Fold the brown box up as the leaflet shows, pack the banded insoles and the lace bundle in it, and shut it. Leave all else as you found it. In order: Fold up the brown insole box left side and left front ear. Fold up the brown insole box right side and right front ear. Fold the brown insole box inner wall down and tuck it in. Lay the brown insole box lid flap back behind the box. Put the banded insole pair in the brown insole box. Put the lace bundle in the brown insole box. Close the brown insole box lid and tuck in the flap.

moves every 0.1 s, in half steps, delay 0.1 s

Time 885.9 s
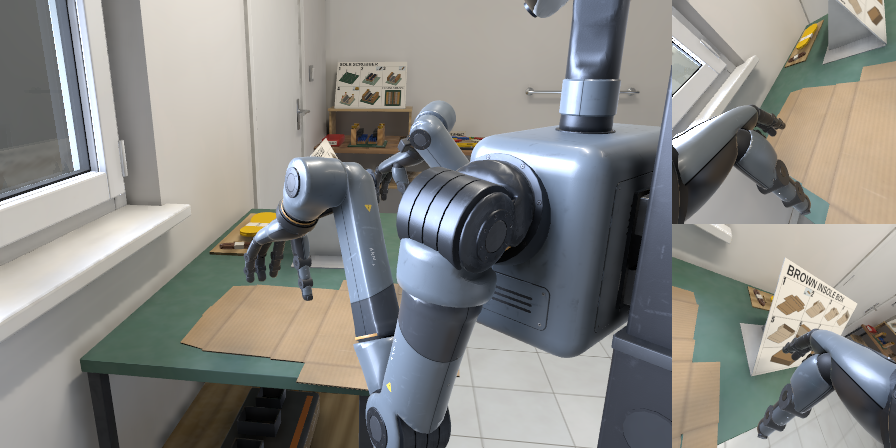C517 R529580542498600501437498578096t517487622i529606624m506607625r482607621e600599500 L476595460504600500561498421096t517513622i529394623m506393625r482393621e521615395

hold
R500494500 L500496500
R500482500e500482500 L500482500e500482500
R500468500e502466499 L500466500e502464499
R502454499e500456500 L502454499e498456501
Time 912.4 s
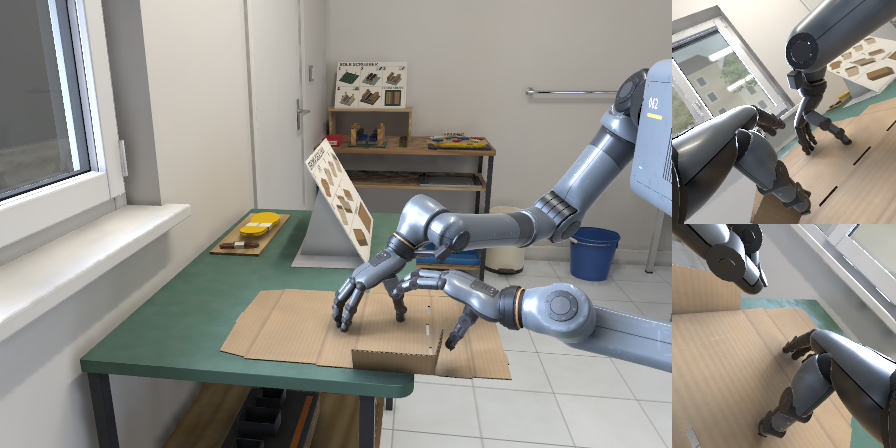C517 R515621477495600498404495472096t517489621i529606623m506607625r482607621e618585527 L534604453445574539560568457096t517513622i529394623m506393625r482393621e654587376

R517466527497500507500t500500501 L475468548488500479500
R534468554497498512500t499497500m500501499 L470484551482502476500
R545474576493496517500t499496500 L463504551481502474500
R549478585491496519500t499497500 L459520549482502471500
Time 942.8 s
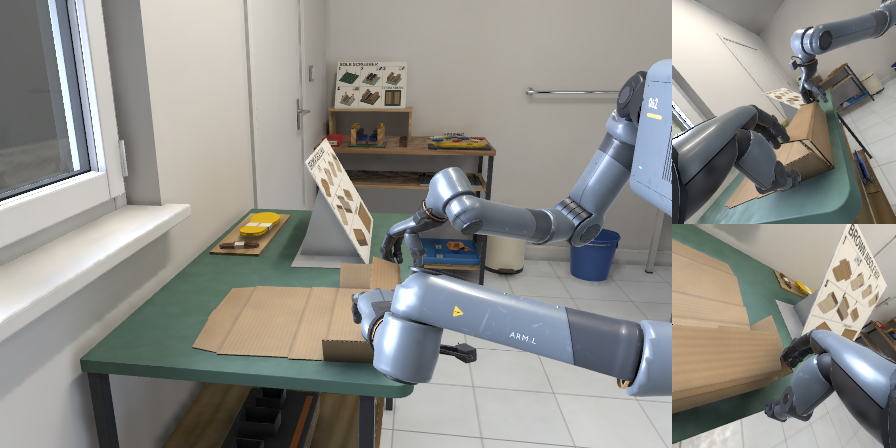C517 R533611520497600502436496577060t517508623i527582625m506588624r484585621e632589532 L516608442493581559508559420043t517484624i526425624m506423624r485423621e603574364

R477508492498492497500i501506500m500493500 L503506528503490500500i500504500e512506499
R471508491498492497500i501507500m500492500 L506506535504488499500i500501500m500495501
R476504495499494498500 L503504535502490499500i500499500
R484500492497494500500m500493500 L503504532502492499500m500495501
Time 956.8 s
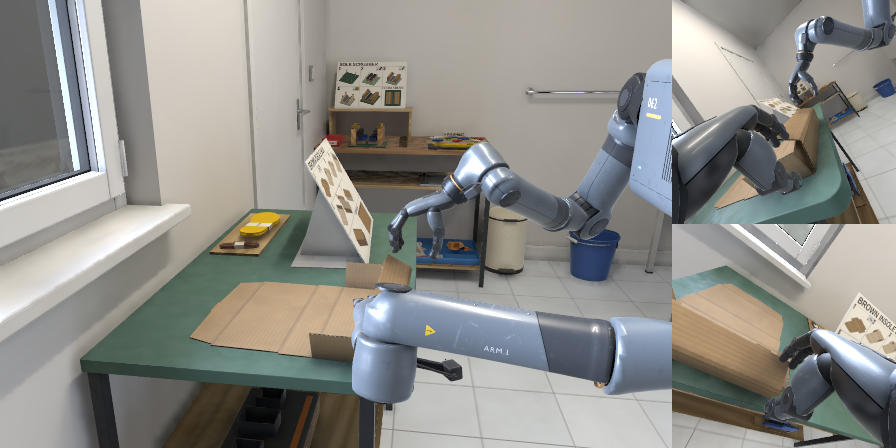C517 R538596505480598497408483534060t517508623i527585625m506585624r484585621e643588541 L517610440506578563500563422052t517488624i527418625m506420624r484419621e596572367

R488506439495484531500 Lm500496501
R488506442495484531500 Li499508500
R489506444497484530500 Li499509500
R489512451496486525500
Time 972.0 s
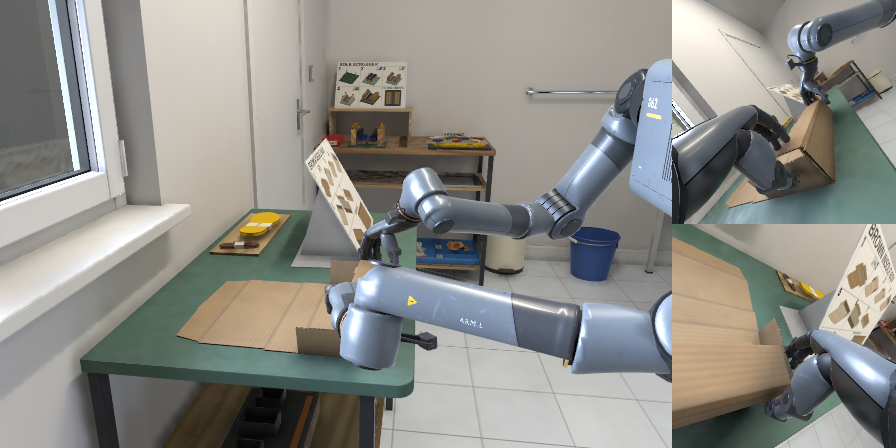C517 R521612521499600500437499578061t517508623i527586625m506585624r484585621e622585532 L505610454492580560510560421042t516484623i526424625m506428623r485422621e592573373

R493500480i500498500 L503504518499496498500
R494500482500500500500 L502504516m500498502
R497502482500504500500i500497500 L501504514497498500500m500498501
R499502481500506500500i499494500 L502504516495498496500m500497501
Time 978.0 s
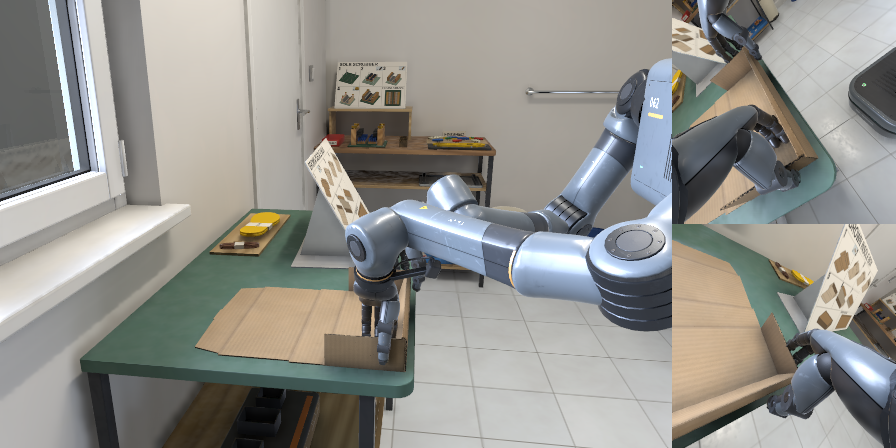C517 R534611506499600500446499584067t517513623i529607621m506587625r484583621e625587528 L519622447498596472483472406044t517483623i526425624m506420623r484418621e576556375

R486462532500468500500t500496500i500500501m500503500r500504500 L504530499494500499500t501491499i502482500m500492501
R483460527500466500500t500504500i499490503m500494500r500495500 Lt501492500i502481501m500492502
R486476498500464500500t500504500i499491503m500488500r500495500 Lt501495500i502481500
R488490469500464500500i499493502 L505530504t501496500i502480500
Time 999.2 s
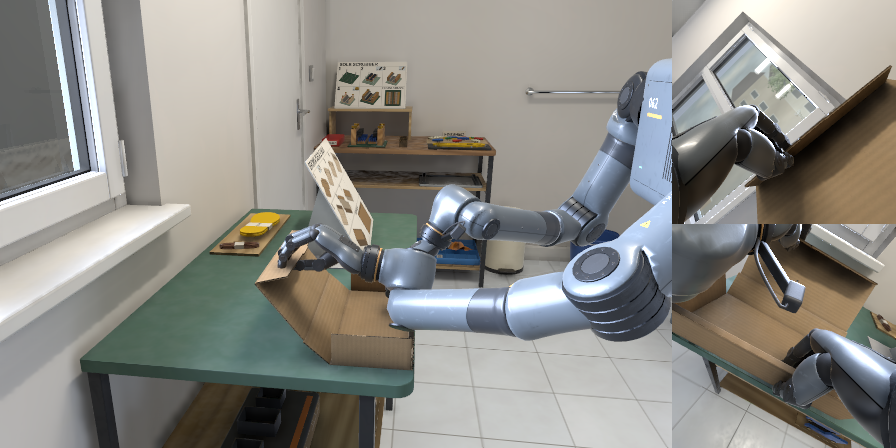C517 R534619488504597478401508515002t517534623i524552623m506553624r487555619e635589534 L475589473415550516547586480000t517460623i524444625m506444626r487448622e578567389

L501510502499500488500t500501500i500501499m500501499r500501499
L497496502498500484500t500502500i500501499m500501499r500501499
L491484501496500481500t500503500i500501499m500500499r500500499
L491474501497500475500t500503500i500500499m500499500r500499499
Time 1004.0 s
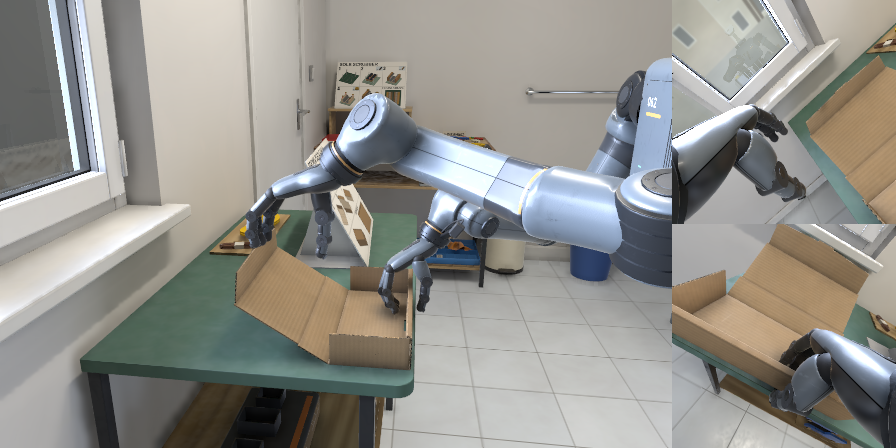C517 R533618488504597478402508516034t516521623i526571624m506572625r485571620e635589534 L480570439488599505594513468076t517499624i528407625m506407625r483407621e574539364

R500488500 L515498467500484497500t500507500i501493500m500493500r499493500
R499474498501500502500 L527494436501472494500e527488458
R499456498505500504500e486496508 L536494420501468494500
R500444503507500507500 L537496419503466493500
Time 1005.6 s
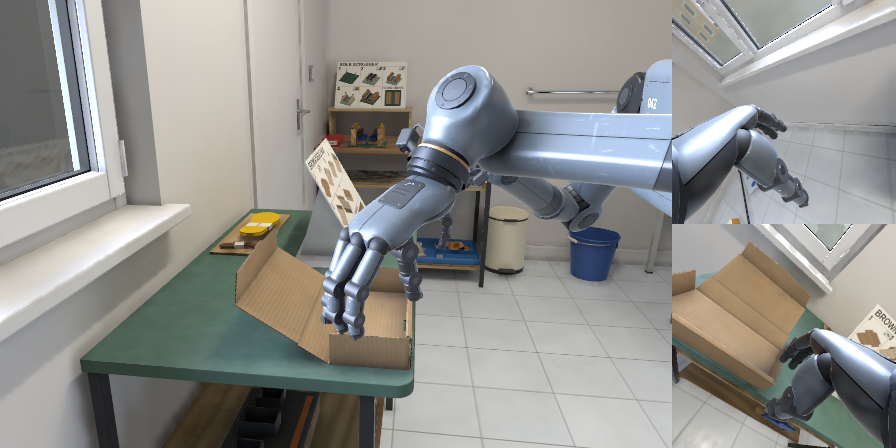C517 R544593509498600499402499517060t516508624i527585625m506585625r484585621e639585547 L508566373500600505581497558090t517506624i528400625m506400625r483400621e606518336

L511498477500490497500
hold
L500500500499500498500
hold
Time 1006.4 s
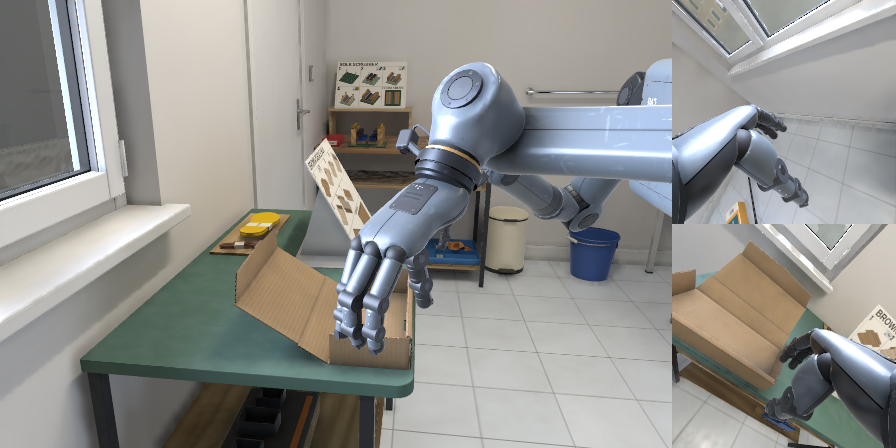C517 R544593509499600499402499517060t516508624i527585625m506585625r484585621e639584547 L510566370501600505578496562090t517506624i528400625m506400625r483400621e607517335

L503496500
hold
hold
hold
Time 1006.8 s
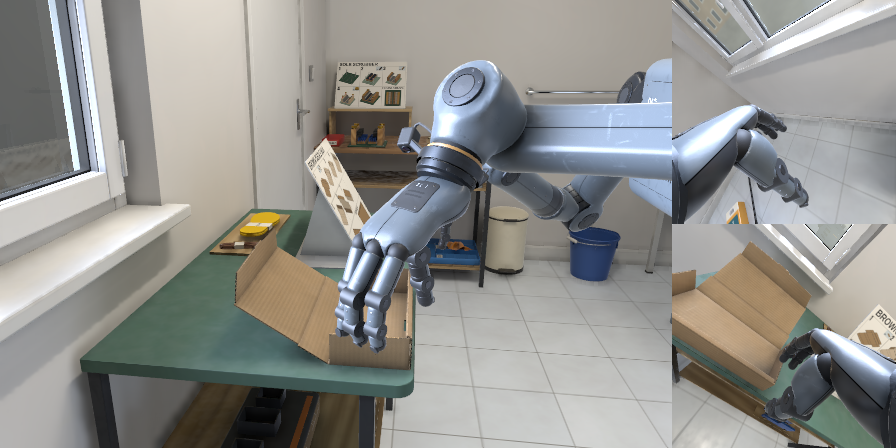C517 R544593509499600499402499517060t516508624i527585625m506585625r484585621e639584547 L510565370501600505578496562090t517506624i528400625m506400625r483400621e608516335

R500496500 L500496500
R500484500e497484500 L500484500e500486500
R500466500e497468500 L500466500e500470500
R500454500e494458499 L502454499e500460500
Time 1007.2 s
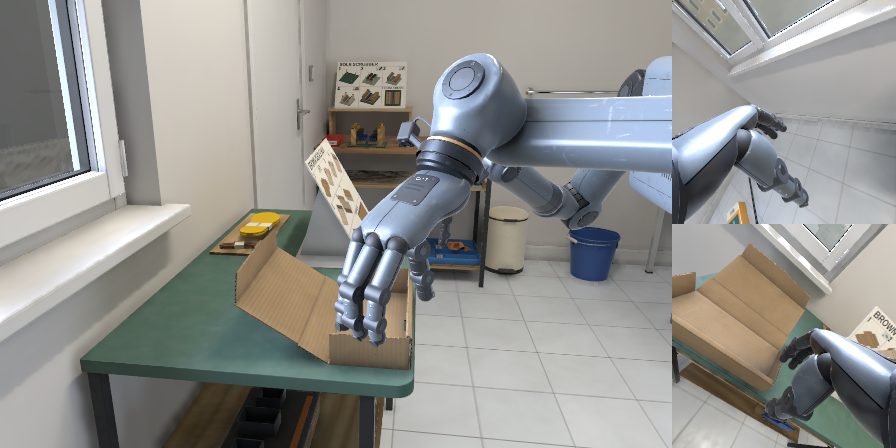C517 R543589509499600499402499517060t516508624i527585625m506585625r484585621e638581547 L510561370501600505578496562090t517506624i528400625m506400625r483400621e608513335

R500452500e494458499 L503452500e500458500
R501456502e497460500 L500456500e500460500
R501462502e500462500 L498462501e500462500
R500464500e500462500 L500464500e500464500
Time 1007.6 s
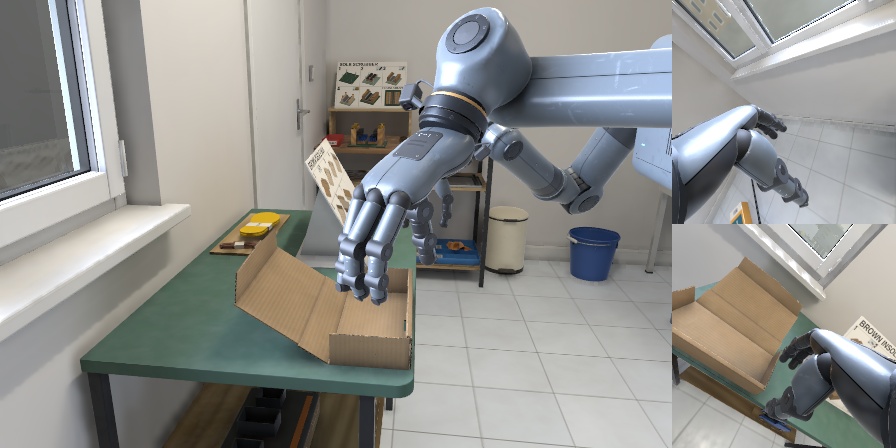C517 R543579509499600499401499517060t516508624i527585625m506585625r484585621e637572547 L510552370501600505578496562090t517506624i528400625m506400625r483400621e608504335

R500466500e502462499 L500464500e500462500
R500474500e506462498 L500474500e500466500
Re506478501 L500488500
hold
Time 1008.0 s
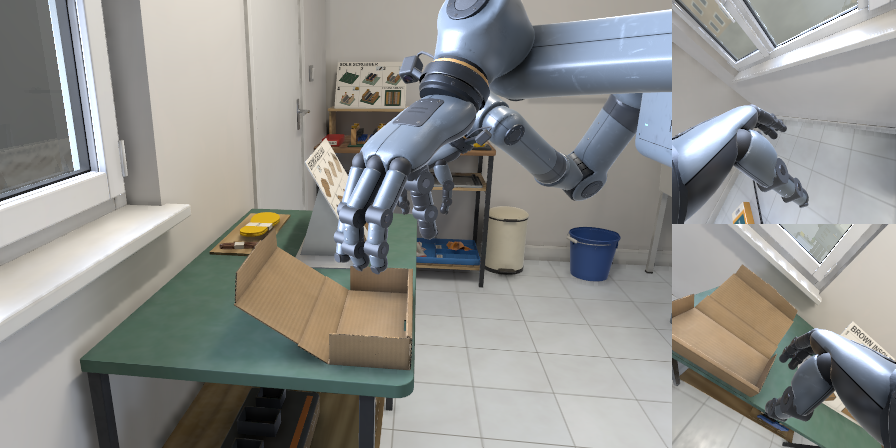C517 R543574509499600499402499517060t516508624i527585625m506585625r484585621e638565547 L510546370501600505578496562090t517506624i528400625m506400625r483400621e607497335

hold
hold
hold
hold
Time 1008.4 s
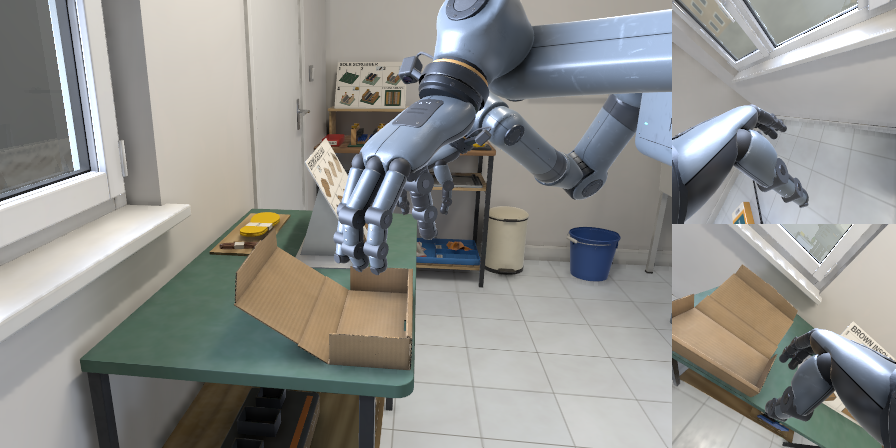C517 R543574509499600499402499517060t516508624i527585625m506585625r484585621e638565547 L510546370501600505578496562090t517506624i528400625m506400625r483400621e608498335

B501500494
B503500485
B505500474
R498502504 L498500504 B507500464
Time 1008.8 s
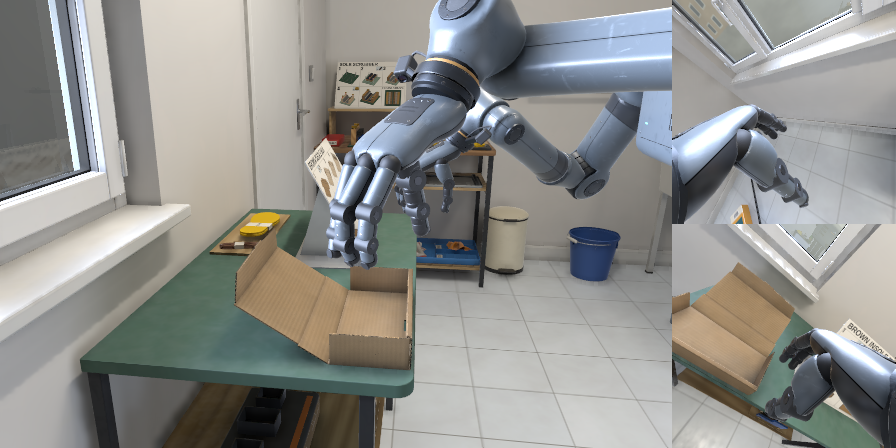C517 R544573512498600500402499520060t516508624i527585625m506585625r484585621e639565547 L507546374501600505580496560090t517506624i528400625m506400625r483400621e605497336

R501500504 B509500455
L498500504 B511499447
B512499440
R500502503 L500500503 B513499434
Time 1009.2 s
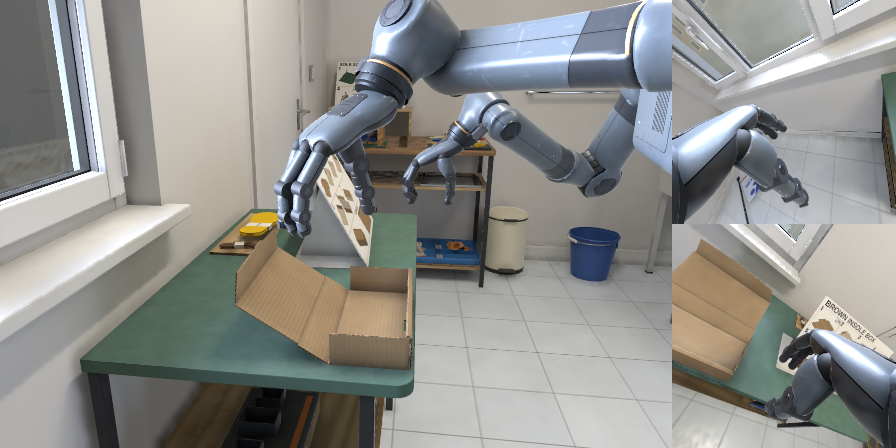C517 R551573533499600500407499536060t516508624i527585625m506585625r484585621e651565551 L491546403502600505589496545090t517506624i528400625m506400625r483400621e579498350

B514499429
B514499426
B515499423
R503498500 L501498502 B516499421
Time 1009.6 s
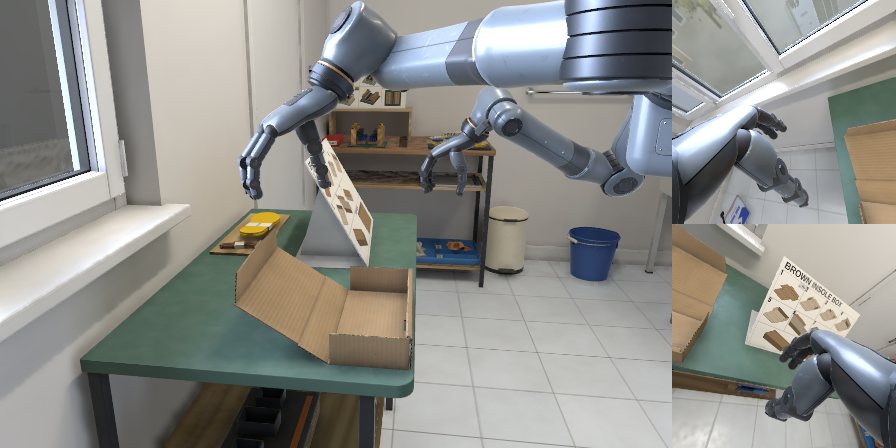C517 R565574558499600500417499556060t516508624i527585625m506585625r484585621e667565552 L477546444503600504597496524090t517506624i528400625m506400625r483400621e552498373

B516499420
B516499421
B515499424
B514499427
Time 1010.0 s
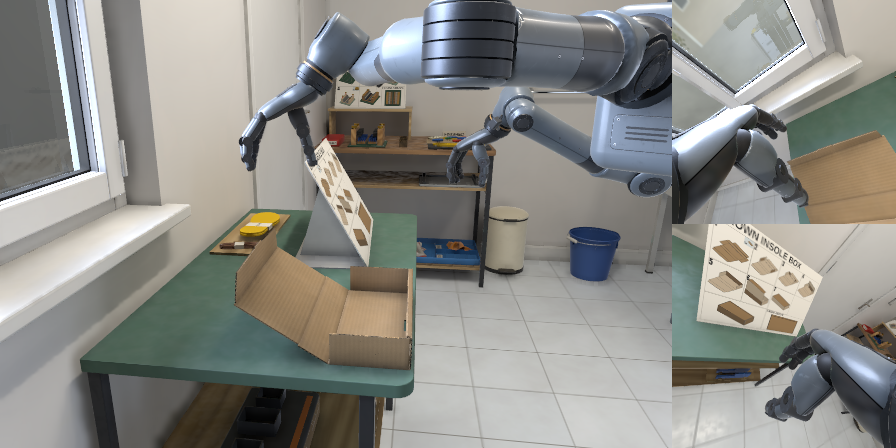C517 R586574580499600500433499574060t516508624i527585625m506585625r484585621e684565550 L473546491504600503600496500090t517506624i528400625m506400625r483400621e528498404

B513499432
B512499439
B511499447
R499500498 L500500497 B510499454
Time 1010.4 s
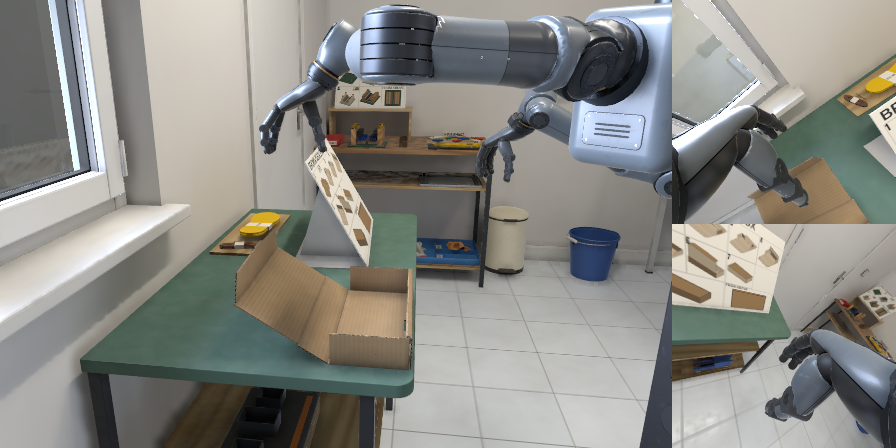C517 R606574593499600501449499586060t516508624i527585625m506585625r484585621e696565546 L478546528505600502598496481090t517506624i528400625m506400625r483400621e516498432

B508499462
R499498498 B506499472
R499498498 L499498496 B503499482
B501499492
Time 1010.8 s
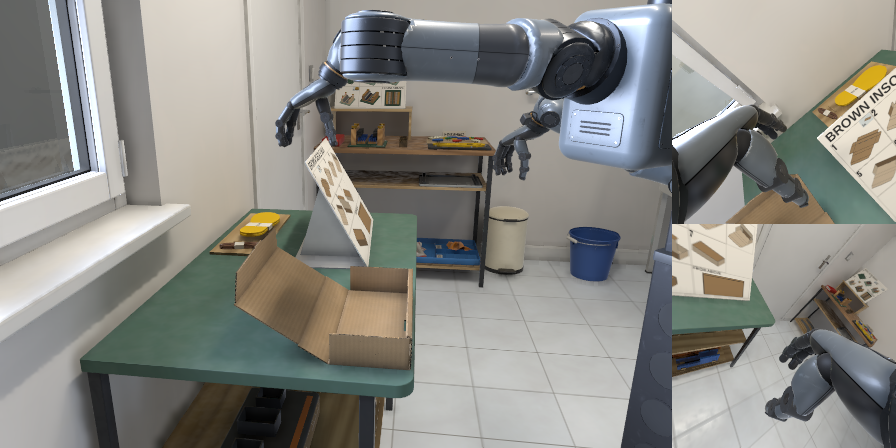C517 R616574599499600501457499590060t516508624i527585625m506585625r484585621e702565543 L483546545505600502596496472090t517506624i528400625m506400625r483400621e512498445

R498498497 B504499497
L499500496 B514499498
B526499498
B537500499
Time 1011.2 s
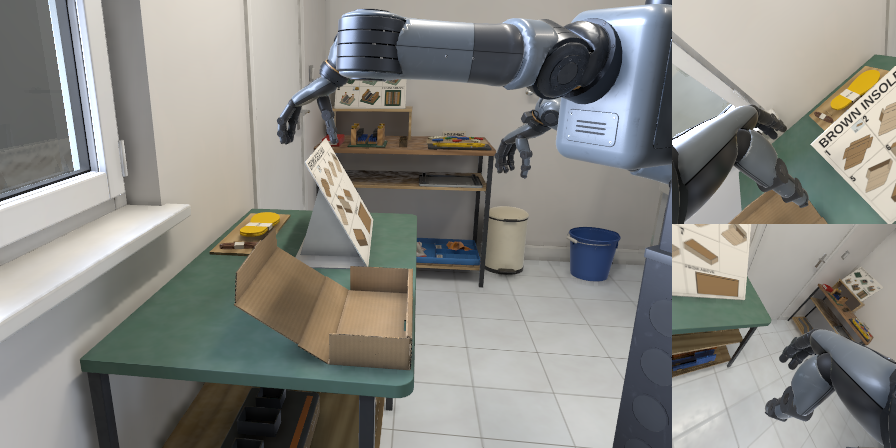C517 R616573603498600501458498591060t516508624i527585625m506585625r484585621e700565547 L482545551505600503595496470090t517506624i528400625m506400625r483400621e509497453

B547500500
B554500497
B560500495
B563500494
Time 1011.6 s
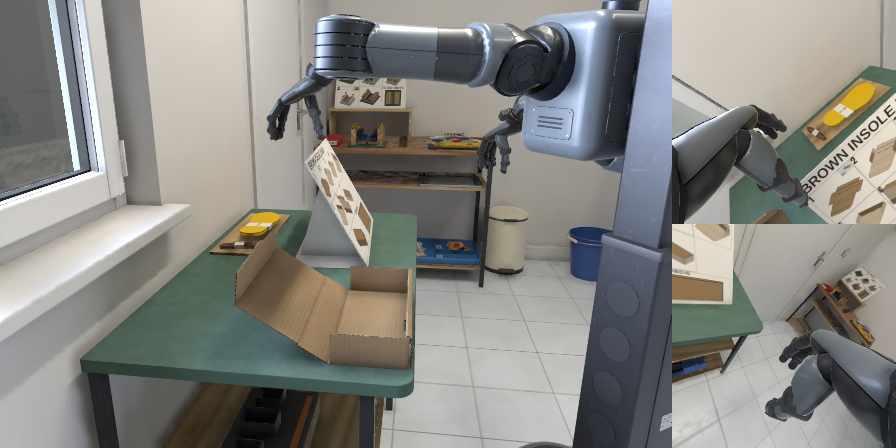C517 R608574622499600501459499591060t516508624i527585625m506585625r484585621e694565561 L474546571505600502595496470090t517506624i528400625m506400625r483400621e502497468

B563499493
B560499492
B556500494
B549500497
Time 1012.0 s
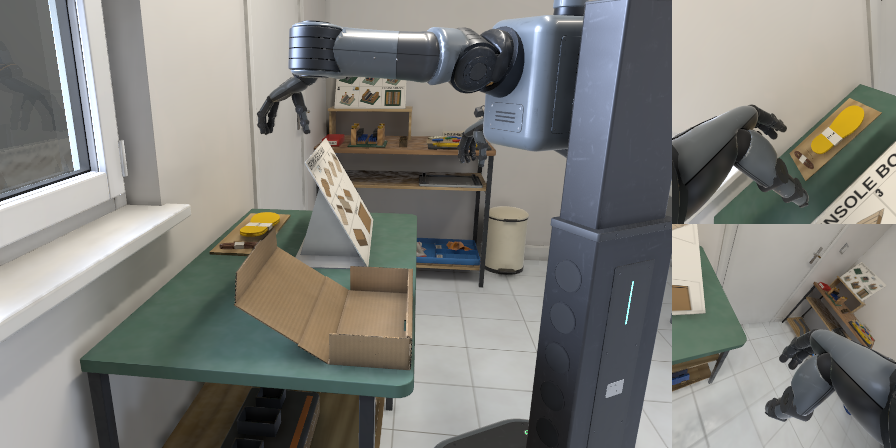C517 R599574651499600501461499592060t516508624i527585625m506585625r484585621e682565591 L463546603505600501594496467090t517506624i528400625m506400625r483400621e487497502

B540500496
B529500497
B517500499
hold
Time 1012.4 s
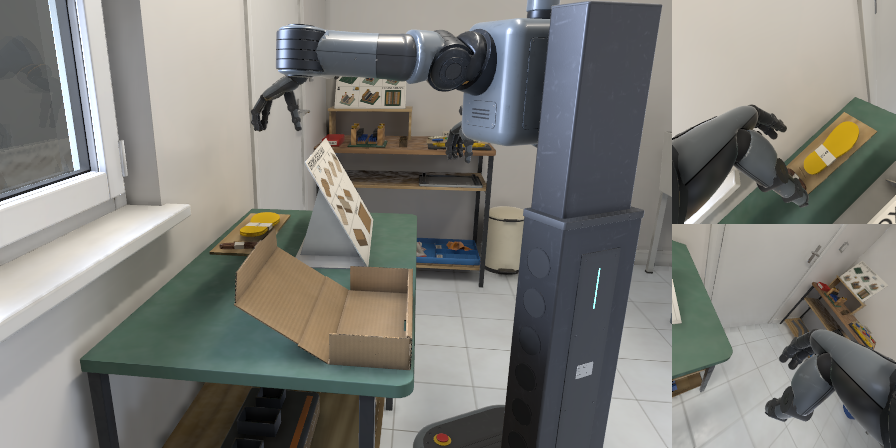C517 R594574663499600500462499592060t516508624i527585625m506585625r484585621e677565601 L459547617505600501594496467090t517506624i528400625m506400625r483400621e482497514

hold
hold
hold
hold
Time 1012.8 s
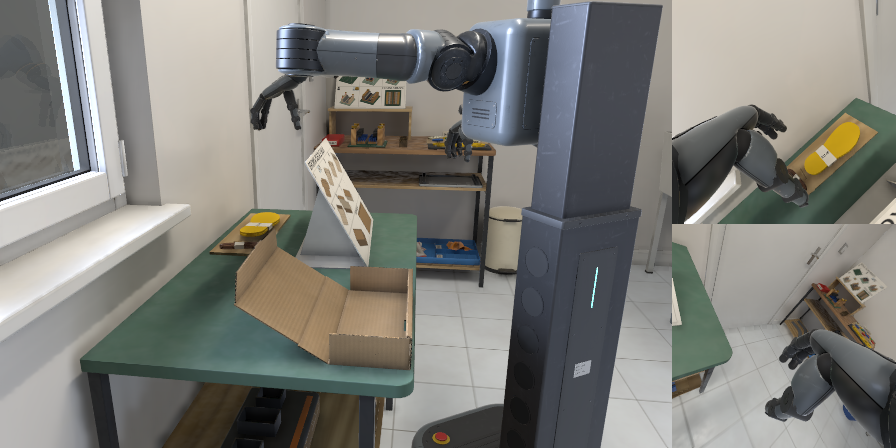C517 R594573662499600501462499592060t516508624i527585625m506585625r484585621e677565603 L459546615505600502594496467090t517506624i528400625m506400625r483400621e482497515

hold
hold
hold
hold
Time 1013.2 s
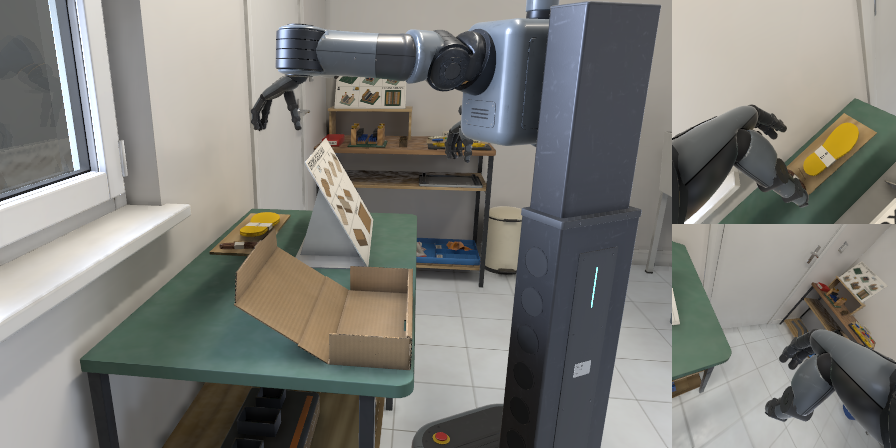C517 R595574663499600501462499593060t516508624i527585625m506585625r484585621e677565602 L459546616505600502594496467090t517506624i528400625m506400625r483400621e482497516

hold
L484516509503496498500
L468534513508492497500
L454552518509488496500
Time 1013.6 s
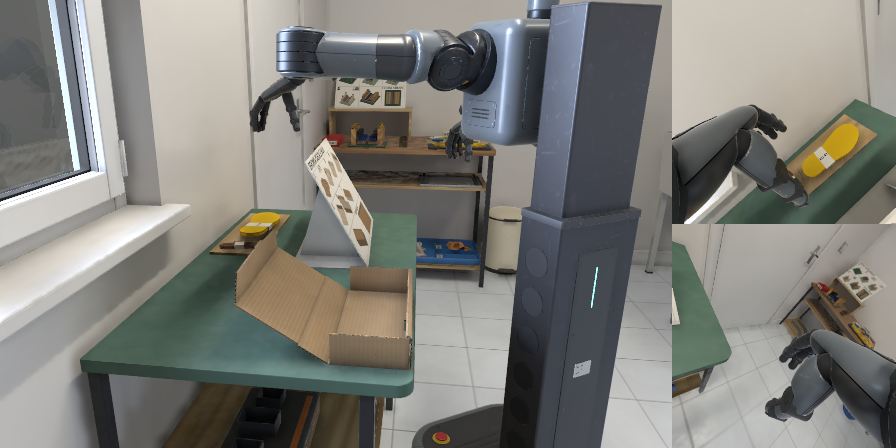C517 R595574663499600501462499593060t516508624i527585625m506585625r484585621e677565602 L456550618506600505595495469090t517506624i528400625m506400625r483400621e481500517

L447566519511486495500
L450574519511488495500
L455576516509488496500
L468578513509492499500
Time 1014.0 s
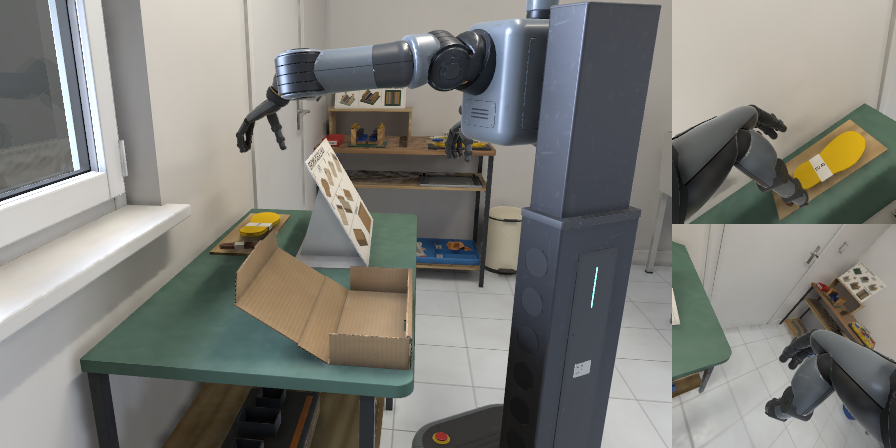C517 R595574663499600501462499593060t516508624i527585625m506585625r484585621e677565602 L445565623510599512597493478090t517506624i528400625m506400625r483400621e481511521

L478582511507494500500
L487586509
L493586507e507538517
L496572505
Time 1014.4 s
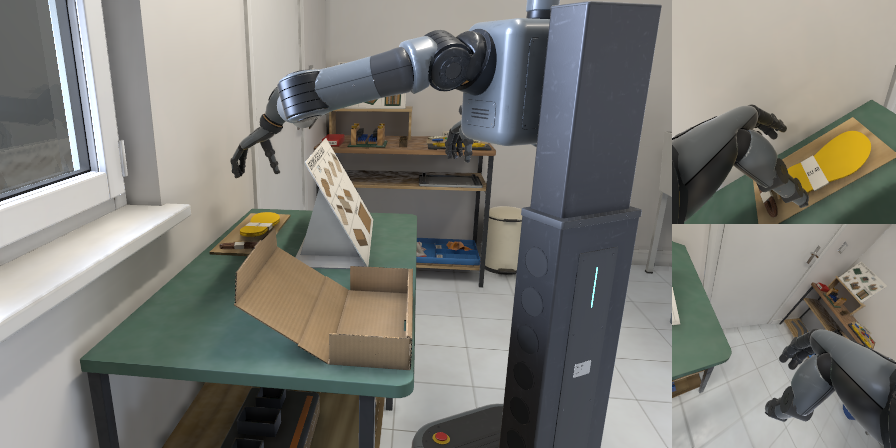C517 R595574663499600501462499593060t516508624i527585625m506585625r484585621e677565602 L441584625510598515598493480090t517506624i528400625m506400625r483400621e483521524

L495550504
L497528500500500500500
hold
hold
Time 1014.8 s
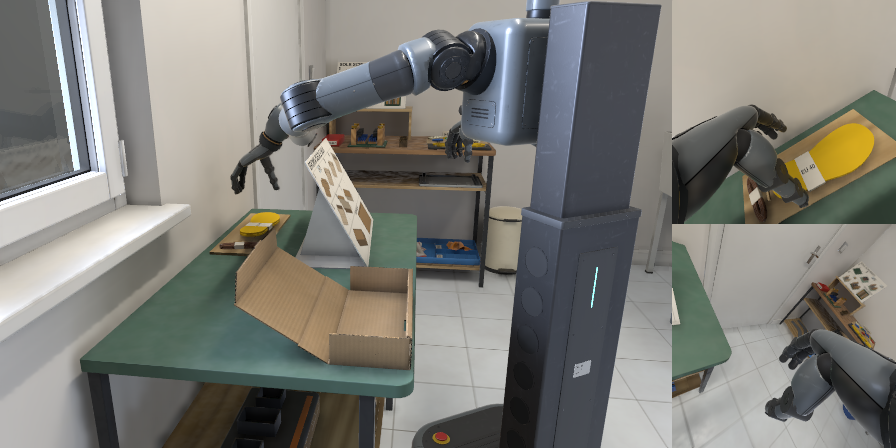C517 R595574663499600501462499593060t516508624i527585625m506585625r484585621e677565602 L441591625510598515598493480090t517506624i528400625m506400625r483400621e484524526

hold
Le494486502
L501500502e489464505
Le487450509
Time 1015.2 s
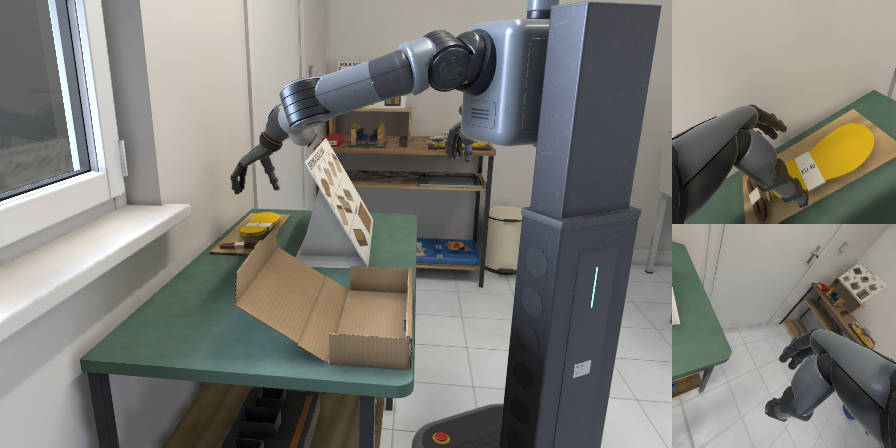C517 R595574663499600501462499593060t516508624i527585625m506585625r484585621e677565602 L441591625510598515598493480090t517506624i528400625m506400625r483400621e483521526

L500498500e488448511
Le491452511
Le492454513
Le493458515
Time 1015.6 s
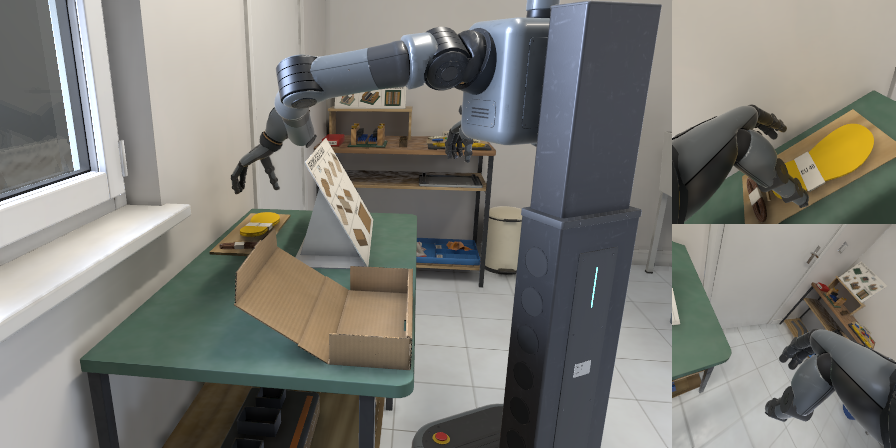C517 R595574663499600501462499593060t516508624i527585625m506585625r484585621e677565602 L441591626510598515598493480090t517506624i528400625m506400625r483400621e480510529

Le497462512
Le498462514
Le497464517
Re498502501 Le499468516
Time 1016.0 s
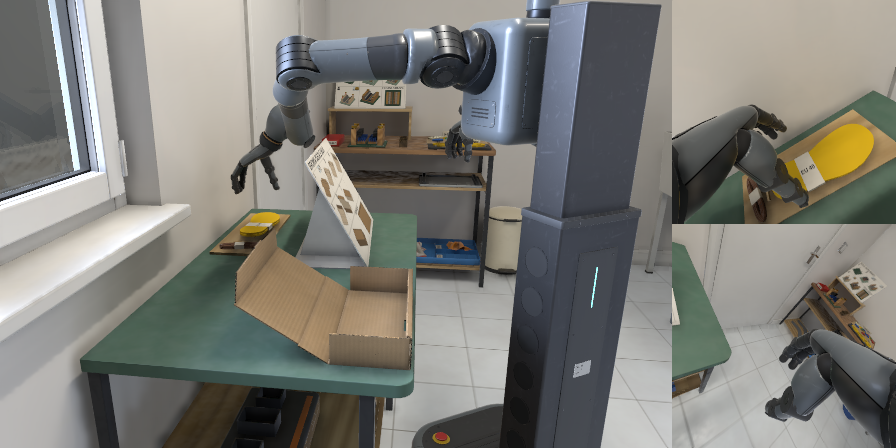C517 R595574663499600501462499593060t516508624i527585625m506585625r484585621e677565602 L441591625510598515598493480090t517506624i528400625m506400625r483400621e480502532

Le502468516
L500500500e501470519
Le502468520
Le504468522
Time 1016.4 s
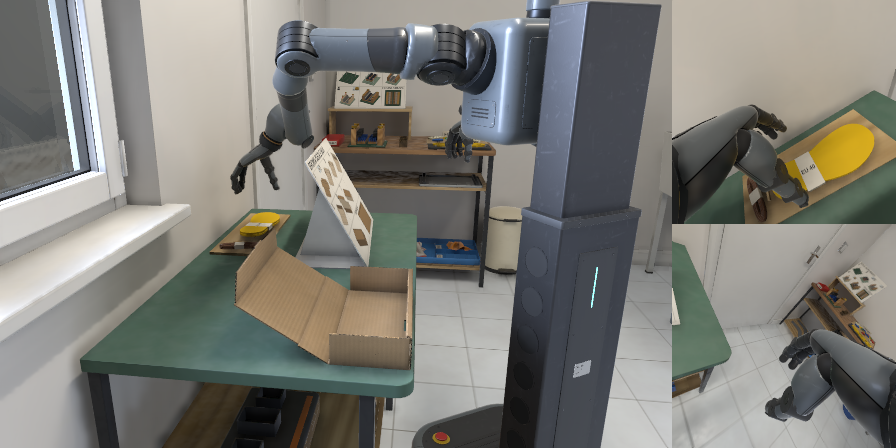C517 R595574663499600501462499593060t516508624i527585625m506585625r484585621e677565602 L441591625510598515598493481090t517506624i528400625m506400625r483400621e480494536

Le504472519
Le505476516
hold
hold
